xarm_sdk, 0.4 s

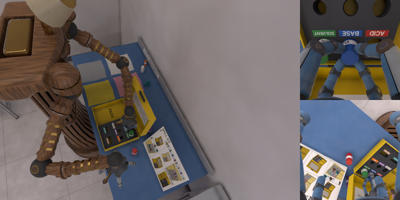R 267 -658 1139, 0 0 -100, 0 100 0, 195, tips 0 -110 179, 109 0 179, 0 109 179, -109 0 179. L 413 -292 908, 0 0 -100, -82 58 0, 33, tips 0 27 178, 27 0 179, 0 -26 179, -26 0 179. Base. Camera 289 -859 2392, 21 46 -86, 97 -24 11
right.set_servo_cartesian([267.5, -658.1, 1139.4, 179.9, -0.1, 180.0])
right.set_gripper_position(850)
right.move_thumb(0.0, -109.6, 178.9)
right.move_index(109.4, -0.1, 179.0)
right.move_middle(0.0, 109.4, 179.0)
right.move_ring(-109.4, -0.1, 179.0)
left.set_servo_cartesian([413.1, -292.1, 907.6, -180.0, 0.1, -125.2])
left.set_gripper_position(144)
left.move_thumb(0.0, 26.9, 178.3)
left.move_index(26.8, -0.3, 178.5)
left.move_middle(0.5, -25.8, 178.8)
left.move_ring(-26.0, -0.2, 178.9)
base.move(0.0, 0.0, 0.0)

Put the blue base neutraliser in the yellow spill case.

right.set_servo_cartesian([267.6, -658.2, 1139.4, 179.9, -0.1, 180.0])
right.move_index(109.3, -0.1, 179.0)
left.set_servo_cartesian([413.4, -292.0, 905.8, -180.0, 0.1, -125.2])
left.set_gripper_position(190)
left.move_thumb(0.0, 33.3, 178.4)
left.move_index(34.0, -0.3, 178.7)
left.move_middle(0.5, -33.8, 178.9)
left.move_ring(-34.0, -0.2, 179.1)
